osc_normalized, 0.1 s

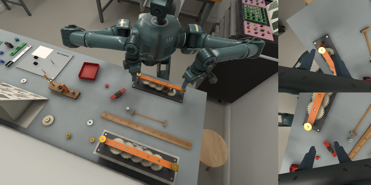R 325 -140 170, 0 0 -100, 94 35 0, 51. L 362 169 164, 0 0 -100, 51 -86 0, 50. Base. Camera 791 -119 785, -50 3 -86, -3 100 5

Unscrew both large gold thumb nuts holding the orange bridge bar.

[-0.056, 0.028, -0.017, 0.000, 0.012, -0.320, 0.28, -0.018, -0.005, -0.011, 0.011, -0.006, 0.016, 0.28, 0.000, 0.000, 0.000]
